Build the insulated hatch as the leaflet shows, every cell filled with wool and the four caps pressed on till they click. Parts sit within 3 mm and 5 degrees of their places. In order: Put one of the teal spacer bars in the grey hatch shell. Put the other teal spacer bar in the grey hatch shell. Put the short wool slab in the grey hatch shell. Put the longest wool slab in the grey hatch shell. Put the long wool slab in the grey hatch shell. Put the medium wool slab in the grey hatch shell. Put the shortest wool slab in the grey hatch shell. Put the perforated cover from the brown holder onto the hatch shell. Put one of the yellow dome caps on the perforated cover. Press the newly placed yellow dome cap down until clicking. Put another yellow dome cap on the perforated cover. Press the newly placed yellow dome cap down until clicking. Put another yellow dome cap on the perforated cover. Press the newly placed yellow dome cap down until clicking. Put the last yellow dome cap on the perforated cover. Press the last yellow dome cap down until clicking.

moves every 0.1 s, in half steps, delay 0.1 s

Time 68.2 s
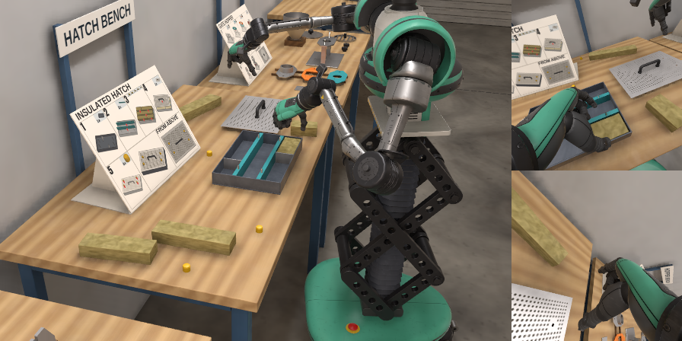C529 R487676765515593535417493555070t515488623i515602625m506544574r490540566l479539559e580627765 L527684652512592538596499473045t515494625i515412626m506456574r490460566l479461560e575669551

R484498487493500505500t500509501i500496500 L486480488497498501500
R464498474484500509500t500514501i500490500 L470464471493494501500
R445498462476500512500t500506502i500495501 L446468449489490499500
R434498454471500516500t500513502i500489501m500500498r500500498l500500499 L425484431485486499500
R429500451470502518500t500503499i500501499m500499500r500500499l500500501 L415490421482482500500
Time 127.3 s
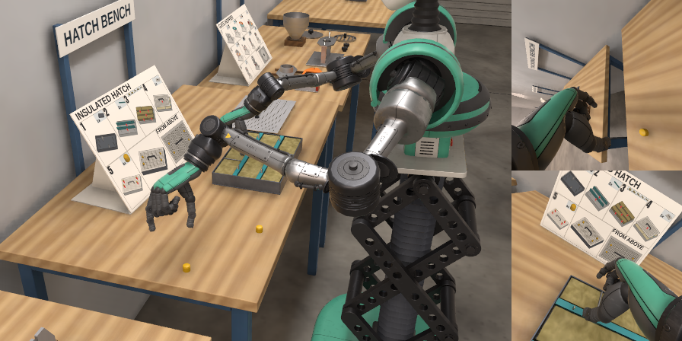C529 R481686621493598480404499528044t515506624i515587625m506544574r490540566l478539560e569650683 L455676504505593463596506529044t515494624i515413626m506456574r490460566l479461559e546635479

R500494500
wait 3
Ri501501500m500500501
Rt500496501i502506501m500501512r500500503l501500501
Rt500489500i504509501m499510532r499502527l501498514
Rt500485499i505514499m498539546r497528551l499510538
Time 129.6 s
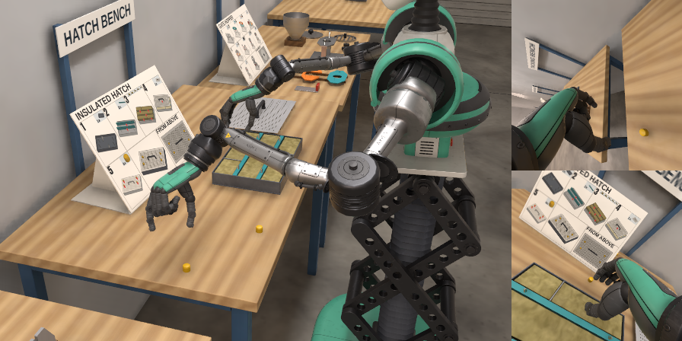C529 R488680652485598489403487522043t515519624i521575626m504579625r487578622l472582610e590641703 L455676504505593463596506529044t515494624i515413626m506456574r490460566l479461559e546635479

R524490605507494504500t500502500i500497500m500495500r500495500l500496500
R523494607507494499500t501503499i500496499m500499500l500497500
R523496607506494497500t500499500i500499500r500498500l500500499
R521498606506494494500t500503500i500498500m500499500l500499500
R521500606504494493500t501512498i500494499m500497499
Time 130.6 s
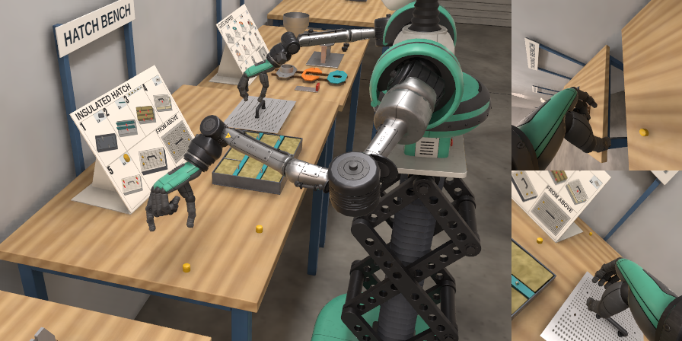C529 R499680707496600497401496510033t515523624i521571626m504572626r488572622l472574609e609624713 L455676504505593463596507529044t515494624i515413626m506456574r490460566l479461559e546635479

R519508605503494481500t500499500
R516514594502494483500
R511528569502496488500
R507534542502498492500
R504522518
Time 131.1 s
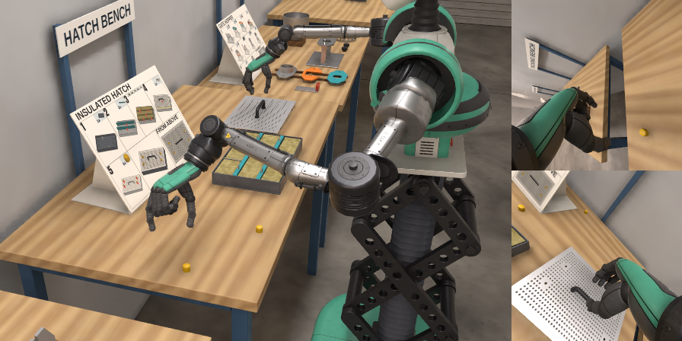C529 R504685730510599498401510506034t515522624i521571626m504572626r488572622l472574609e604627712 L455676504505593463596507528044t515494624i515413626m506456574r490460566l479461559e546635479

hold
hold
hold
hold
R504520502e502498501
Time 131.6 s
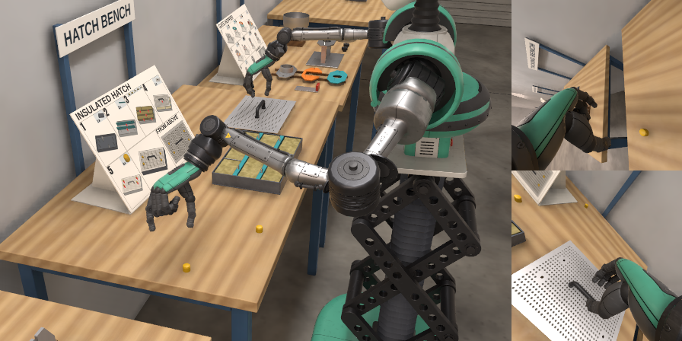C529 R504686731511599499401511505034t515522624i521571626m504572626r488572622l472574609e604627712 L455676504505593463596507529044t515494624i515413626m506456574r490460566l479461559e546635479

R504538505502502501500
R504548505
R502546501
R503542499
R503534499
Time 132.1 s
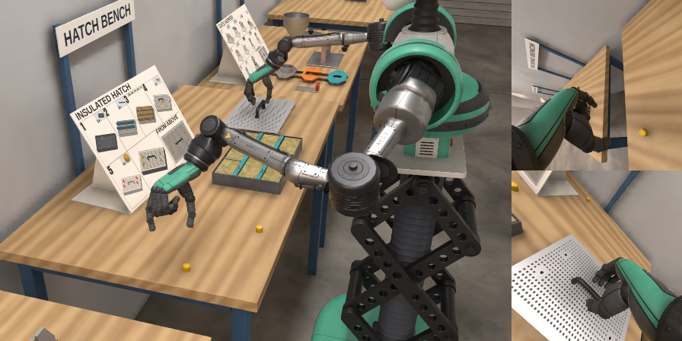C529 R505696732510599499401510506034t515522624i521571626m504572626r488572622l472574609e603629711 L455676504505593463596507529044t515494624i515413626m506456574r490460566l479461559e546635479

R503522499
hold
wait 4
R500498500
hold
hold
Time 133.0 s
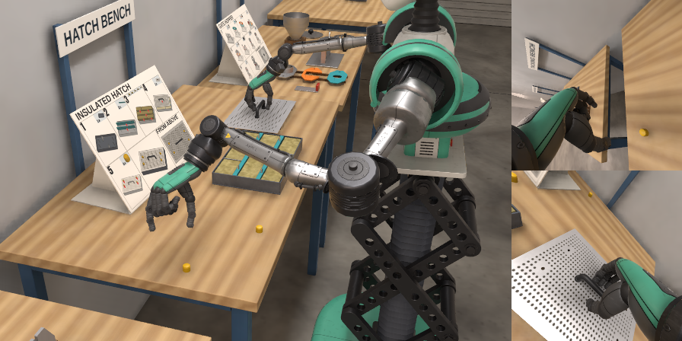C529 R505700732510599500401510506034t515522624i521571626m504572626r488572622l472574609e603630711 L455676504505593463596506529044t515494624i515413626m506456574r490460566l479461559e546635479

R500498500
hold
Rt500502501i500496500m500496500r500497500l500498500
Rt500504501i500494500m500494500r500494500l500495500
Rt500505500i500494500m500494500
Rt500507500i500494500m500494500r500494500l500495500
Rt500506500i500494500m500494500r500494500l500495500
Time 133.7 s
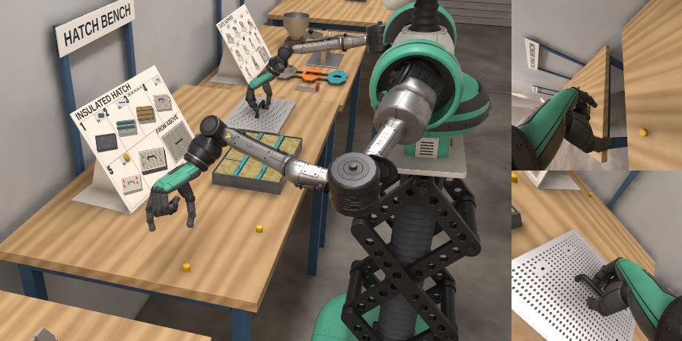C529 R505700732510599500401510506022t515528625i521564626m504565626r488566622l472569610e603630711 L455676504505593463596506529044t515494624i515413626m506456574r490460566l479461559e546635479

Rt500505500i500494500m500494500r500494500l500494500
Rt500506499i500494499m500494499r500494500l501494500
Rt500506499i500493499m500494499r500494500l501494500
Rt500505500m500494500r500494500l500494500
Rt500504500i500501500m500495500r500494500l500494500
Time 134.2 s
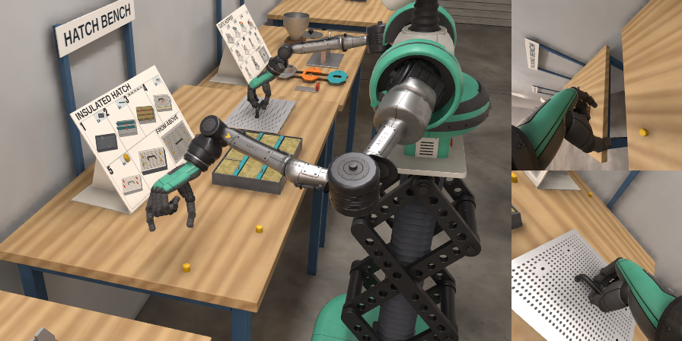C529 R505700732510599500401510506004t515536624i521555625m504555625r487556622l472559610e603630711 L455676504505593463596506529044t515494624i515413626m506456574r490460566l479461559e546635479

Rt500504500m500495500l500494500
Rt500505498i500496499m500499499r500495499l500494500
Rt502516494i499490497m500497498
Rt502522490i499487495m501496497r501496498
R500496500m501495497r501496498
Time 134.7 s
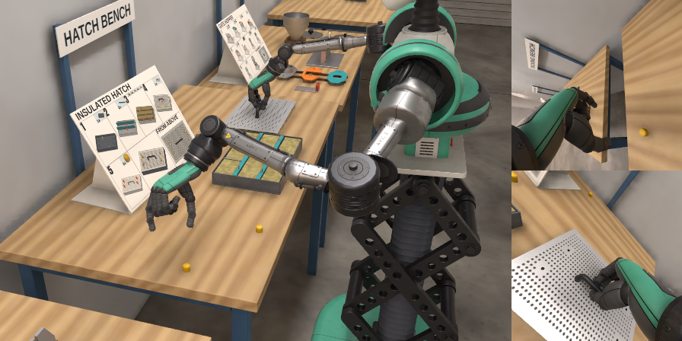C529 R505700732510599500401510506000t516542623i521555625m504551624r487551622l472551610e603630711 L455676504505593462596506529044t515494624i515413626m506456574r490460566l479461559e546635479

R500482500i499487495r501496498
R500466500i499486495m500496498l501499499
R500446500t501518492
R501432498t502520491i500484493m500496498
R500428500t502523489i500483492m500495498
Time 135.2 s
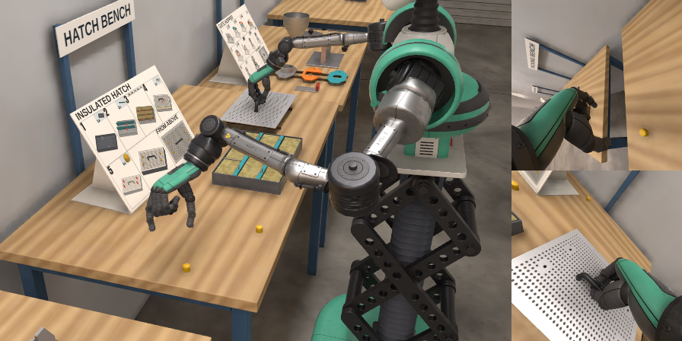C529 R505691732510599500401510506000t516543623i520554625m504550623r488549621l473550609e605627712 L455676504505593462596506529044t515494624i515413626m506456574r490460566l479461559e546635479

R500438500t502524488i500482492r501496498
R501464498
hold
Ri503482492r500498499
R500498500
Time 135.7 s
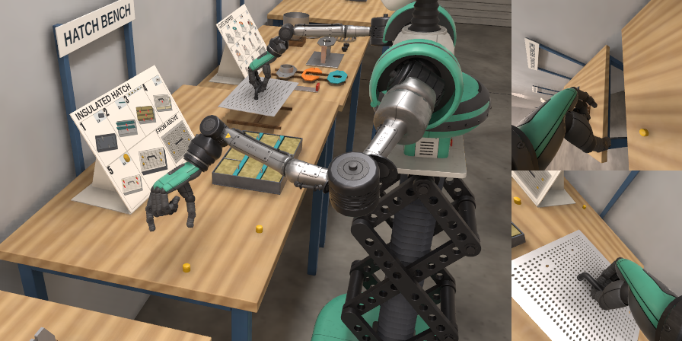C529 R505683732510599500401510506000t515544622i517554625m504548623r488548620l473550609e606625713 L455676504505593462596506529044t515494624i515413626m506456574r490460566l479461559e546635479

hold
hold
R501494469
R500490436500498500500
R502486406
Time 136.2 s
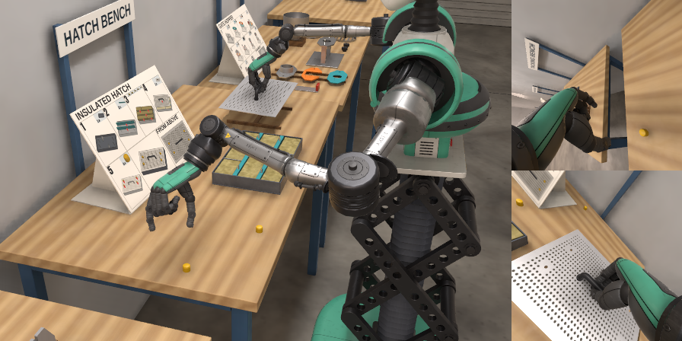C529 R505682726510599500401510506000t515544622i518554625m504548623r488548620l473551609e607625713 L455676504505593462596506529044t515494624i515413626m506456574r490460566l479461559e546635479

R502482393498498499500
R503484384e504492502
R501484383498498499500
R500486385497498501500t502523489i501481491r500499500l499499500
R501490383
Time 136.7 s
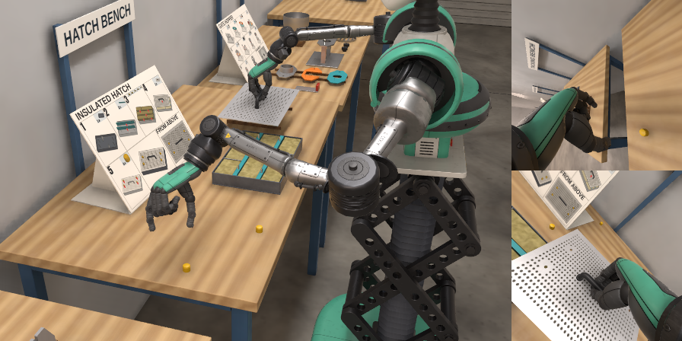C529 R505679697510599499401510504000t515544622i519554625m504548623r488548621l473551609e608624713 L455676504505593462596506529044t515494624i515413626m506456574r490460566l479461559e546635479

R501494383498498499500
R501496383498496499500t501523489i499483492r500498499l500497499
R498500384
R498502384496498498500
R500506385e447530476
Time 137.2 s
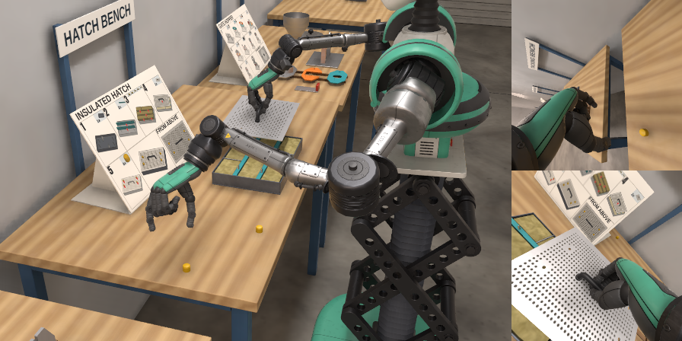C529 R505679666511599497401511502000t516543622i522553625m504548623r487548621l472550609e598631710 L455676504505593462596506529044t515494624i515413626m506456574r490460566l479461559e546635479

R500508385497498501500t500523489i498484493m501496498l502497499e444530473
R500508385e441534467
R500512389498498499500e439538461
R498526413t498525488i493491496m500498499e454536462
R499540445e476528474
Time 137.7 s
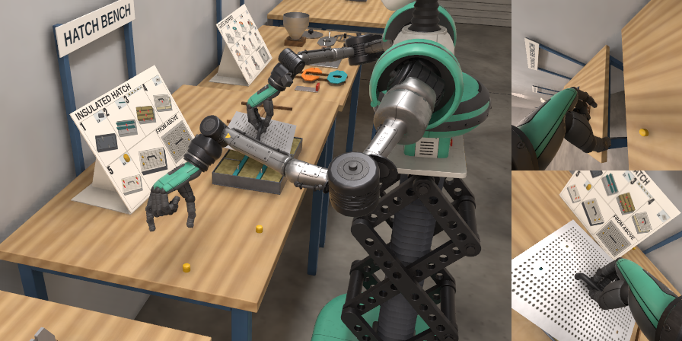C529 R505683638511599496401511501000t517542623i525551624m505546623r487548621l473551609e584640701 L455676504505593463596506529044t515494624i515413626m506456574r490460566l479461559e546635479

R501530476499500502500i495488495
R501510494t500522489i498482492m500497498l503497499
hold
R502498501m500496498
Ri502480491
